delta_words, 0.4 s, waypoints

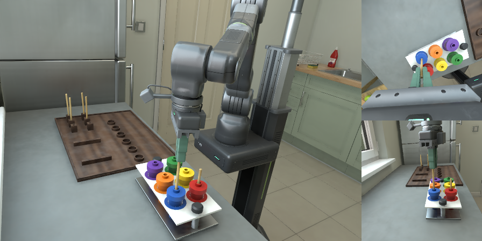R 31 324 558, 0 100 0, -15 0 99, 6. Base. Camera 523, 4 39 92, 100 -9 0

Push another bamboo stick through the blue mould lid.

R down 58 tipaway 0 close 6 B500500500
